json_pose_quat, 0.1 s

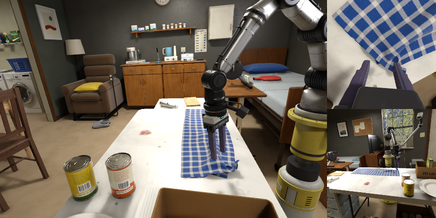R 388 190 82, -10 2 -100, -65 -76 5, 41. Camera 476 694 419, 16 -93 -34, -99 -14 -6
{"arm": {"position": [0.388, 0.190, 0.082], "rotation": [0.007, 0.935, -0.350, -0.049], "gripper": 0.041}}

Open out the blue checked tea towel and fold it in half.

{"arm": {"position": [0.362, 0.182, 0.083], "rotation": [-0.013, 0.906, -0.419, -0.061], "gripper": 0.045}}
